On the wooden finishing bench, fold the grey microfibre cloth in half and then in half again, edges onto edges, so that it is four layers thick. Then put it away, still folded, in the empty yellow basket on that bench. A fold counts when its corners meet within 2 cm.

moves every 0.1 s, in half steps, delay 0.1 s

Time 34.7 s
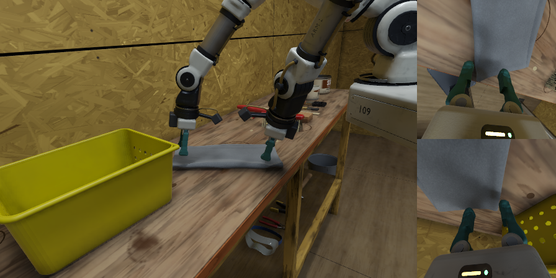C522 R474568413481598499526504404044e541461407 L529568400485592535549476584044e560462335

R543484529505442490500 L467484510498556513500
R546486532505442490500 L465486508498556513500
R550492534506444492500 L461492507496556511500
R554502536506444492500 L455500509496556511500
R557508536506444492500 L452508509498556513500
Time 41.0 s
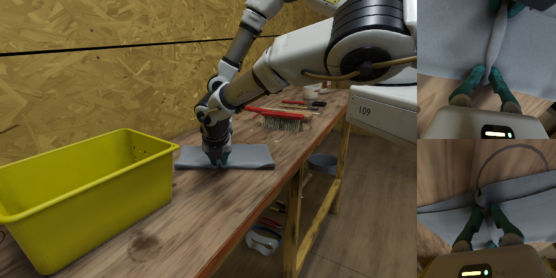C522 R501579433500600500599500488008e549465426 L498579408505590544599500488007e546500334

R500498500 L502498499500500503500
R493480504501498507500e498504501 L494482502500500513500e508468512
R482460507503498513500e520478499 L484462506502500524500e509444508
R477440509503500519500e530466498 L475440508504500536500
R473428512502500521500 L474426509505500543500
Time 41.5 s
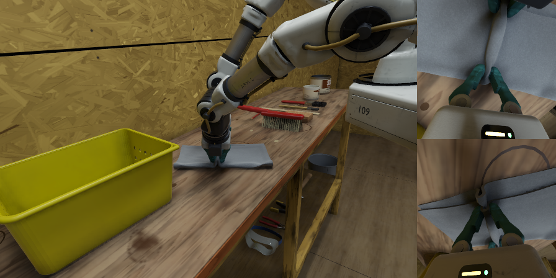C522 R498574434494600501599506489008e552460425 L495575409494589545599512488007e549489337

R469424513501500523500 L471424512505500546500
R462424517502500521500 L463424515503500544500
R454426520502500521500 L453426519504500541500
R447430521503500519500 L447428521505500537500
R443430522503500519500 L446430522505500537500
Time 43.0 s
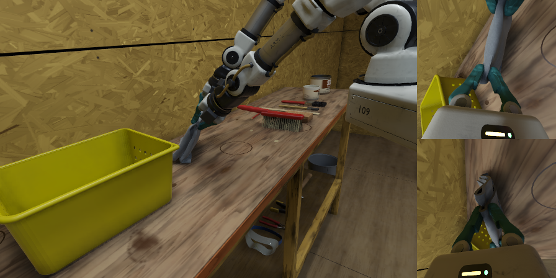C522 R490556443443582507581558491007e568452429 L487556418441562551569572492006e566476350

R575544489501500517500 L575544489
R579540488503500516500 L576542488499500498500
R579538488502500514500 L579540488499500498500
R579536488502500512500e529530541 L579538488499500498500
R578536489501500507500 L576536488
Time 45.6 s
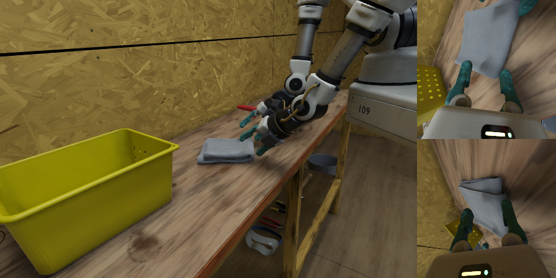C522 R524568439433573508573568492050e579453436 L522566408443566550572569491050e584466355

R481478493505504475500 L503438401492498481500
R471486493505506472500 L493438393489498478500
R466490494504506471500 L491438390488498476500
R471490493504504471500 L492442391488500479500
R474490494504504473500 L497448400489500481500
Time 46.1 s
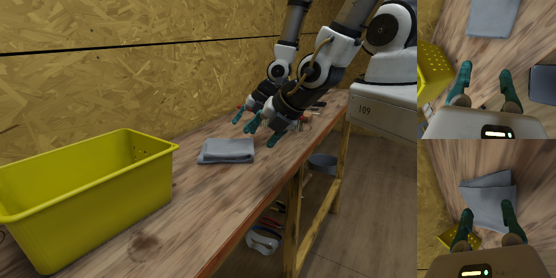C522 R517564438452587513587549491050e569446422 L521551382456579543583554487050e577445330

R476490494503504476500 L499454409490500482500
R476494494503504479500 L499462415490498482500
R472500492506504479500 L499468409489498481500e491482393
R471506490508502478500 L503472401489500478500e502488404
R467508489509502477500 L506474390488500473500
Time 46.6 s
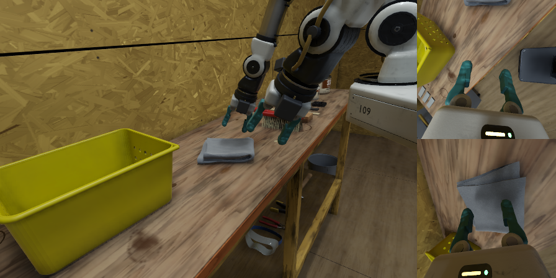C522 R510564436471594518594531489050e557446408 L521541358469589535591538484050e576438303

R464508488511504475500 L509472380487500472500
R463508487512504474500 L508472376485500470500
R463510487512502474500 L509472374485500470500
R463510487511502475500 L507474381485498470500
R467510489509502477500e457544452 L509476390487498472500
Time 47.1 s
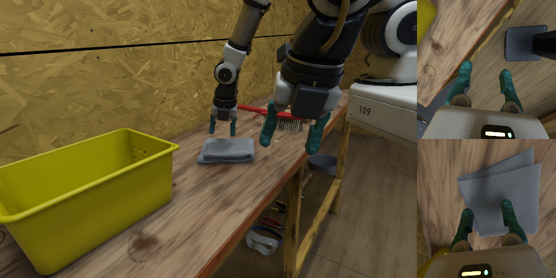C522 R500567433493596526599510489050e543454393 L522535327492597523597513481050e584435292

R474506491509502482500e467538465 L507480413489498478500
R481504493507502486500 L507484434493500485500
R492502496 L505490462495500491500
hold
L503498497
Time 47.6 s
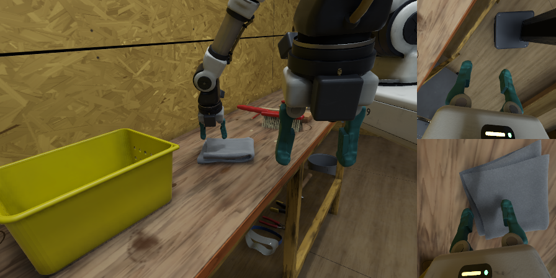C522 R495568431504595530599500487050e538460388 L523532313503598518598500482050e585435290

hold
hold
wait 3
L501500502
hold
hold
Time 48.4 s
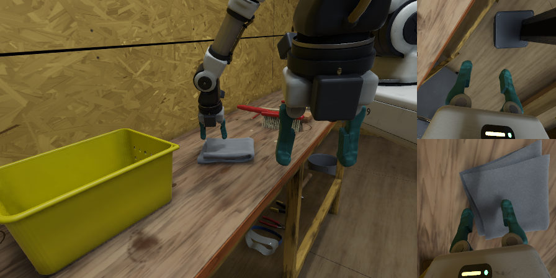C522 R495568431504595530599500488050e538460388 L523532313503598517598500482050e584435289

hold
R506504498502498499500
R515520493
R518536490503498500500
R515544493
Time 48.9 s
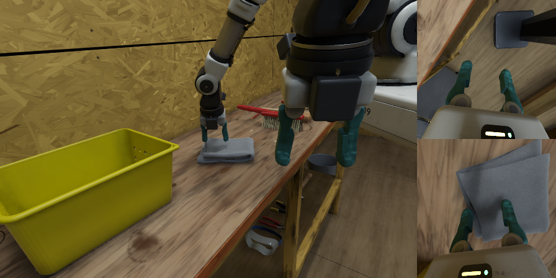C522 R497572430504595532599500489050e537462387 L523532313503598517598500482050e584435289

R507538496
R504524499502500499500
R504510499
R504504499500500500500
hold
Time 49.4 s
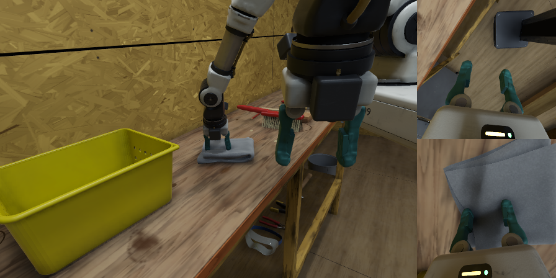C522 R498578430504594533599500489050e534466386 L523532313503598518598500482050e584435289

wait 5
R503504497500500500490
R503504497500500500490
R503504497499500498490
R503504497499500498490
R502504499500500500490
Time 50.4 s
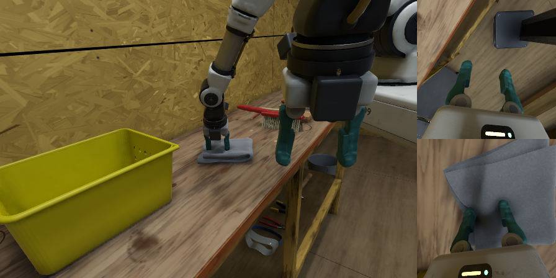C522 R498578430504594533599500489041e534466386 L523532313503598518598500482050e584435289

R503504500500500500490
R503504500500500500490
R503504500500500500490
R503504500500500500490
R503502500500500500490
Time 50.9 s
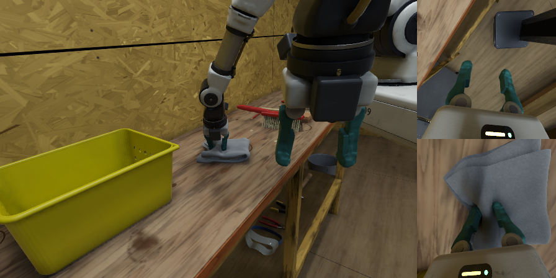C522 R498578429503594533599500489017e534466386 L523532313503598518598500482050e584435289

hold
hold
hold
R514478498499508498500
R529452497499516498490
R537422495498530501500
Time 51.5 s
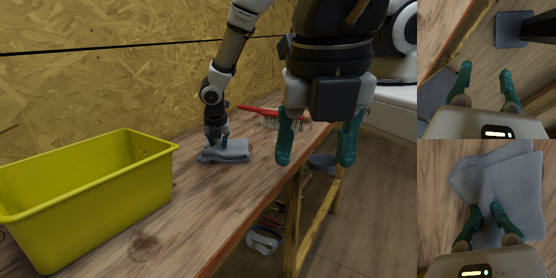C522 R500574429505595532599500484013e537462385 L523532313503598517598500482050e584435289

R542402494501544504496
R535398492502558506500
R525406489501568507496
R515414490501574510504
R512424490499576511500
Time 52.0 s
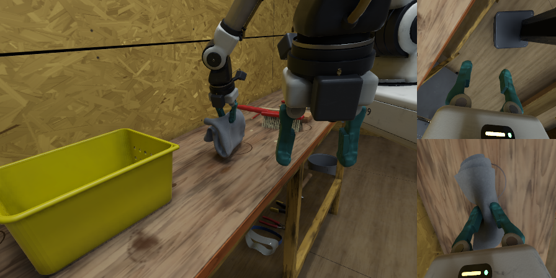C522 R507550427513595528579507439014e550448381 L523532313503598518598500482050e584435289

R508438488496574514500
R504450489494572518500
R501460489491570521500e520486499
R498468488490570522500
R494472487487570522500
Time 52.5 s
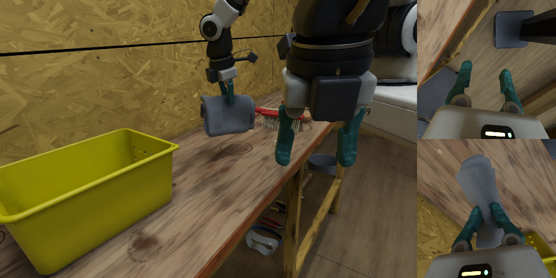C522 R507538424511598513526510404013e556443381 L523532313503598517598500482050e584435289

R488474486484570521500
R486474486483568520500
R483474486483568520500
R477472485481568518500
R473470484479568515500
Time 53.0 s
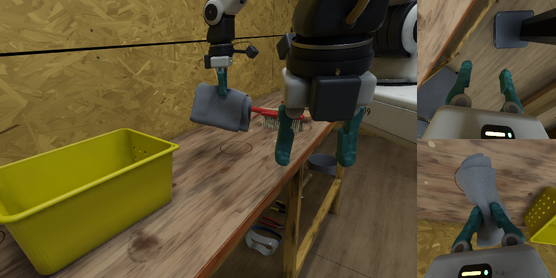C522 R503531421496600496465495407012e560440383 L523532313503598517598500482050e584435289

R468466480476568512500e507494515
R462466477475568511500e512492527
R454464473474566509500e515492540
R446462470471566506500e509496542
R439462465468566506500e500500531
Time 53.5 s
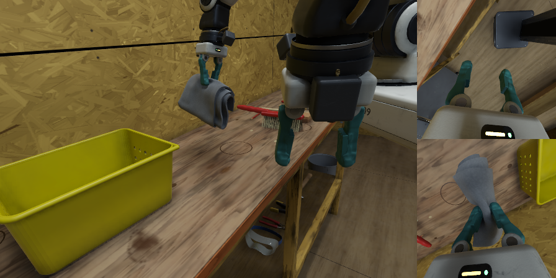C522 R493524415483597482423476441012e563439388 L523532313503598518598500482050e584435289

R431466459468566506500e490506513
R419472448473566505500
R411478441477568504500
R407482437483568504500
R406486435485566504500
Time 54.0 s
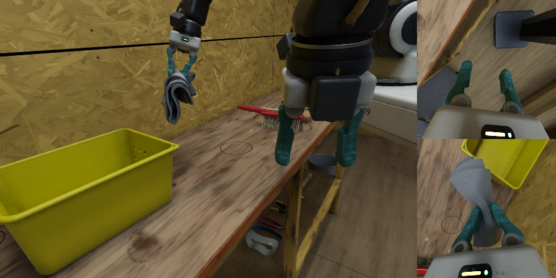C522 R470517402465591476406466508011e557442389 L523532313503598517598500482050e584435289

R407492430488558505500
R408496428490552503500
R410502427494544505500
R411506426497536505500
R415508428498532504500
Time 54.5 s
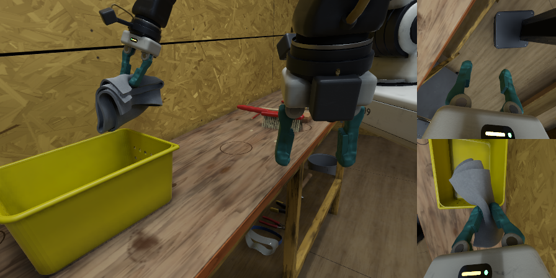C522 R446516384455588486420467550011e545453378 L523532313503598517598500482050e584435290

R421508431498530504500
R437506441500526506500
R455506457501518504500
R478502477
hold
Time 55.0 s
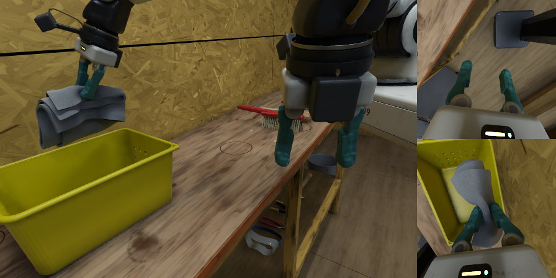C522 R431518371452588494431467564011e535469372 L523532313503598517598500482050e584435290

hold
R503498500500502500500
hold
hold
hold
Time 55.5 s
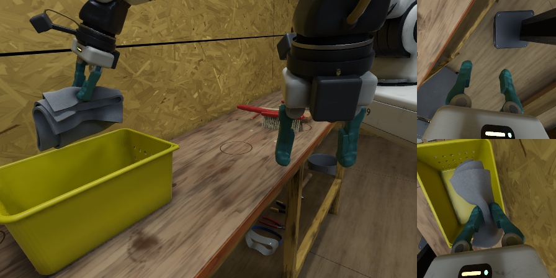C522 R431518371452588495432467565011e535469372 L523532313503598518598500482050e584435290

hold
hold
R507498502
hold
hold
hold
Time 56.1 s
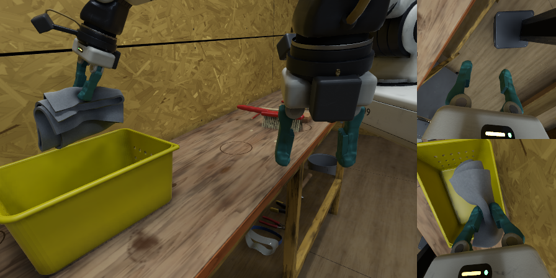C522 R431518371452588495432466565011e535469372 L523532313503598518598500482050e584435290

hold
hold
hold
R503496500
hold
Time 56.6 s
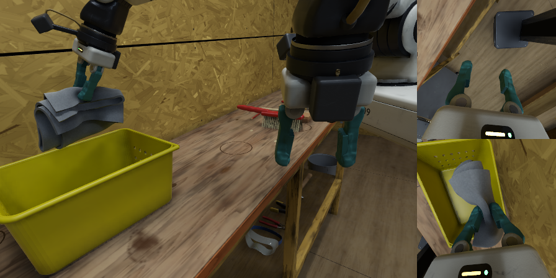C522 R431518371452588495432466565011e535469372 L523532313503598518598500482050e584435290

hold
hold
hold
hold
hold
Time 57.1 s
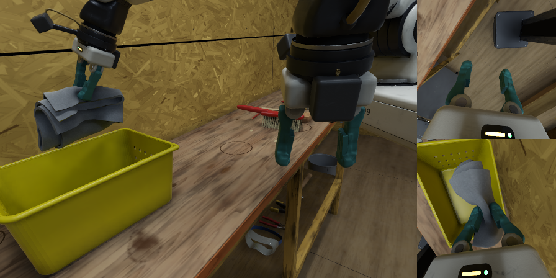C522 R431518371452588495432466565011e535469372 L523532313503598518598500482050e584435290

hold
R500522503
R495548507
R491566511500500503500
R491572511
R492574512
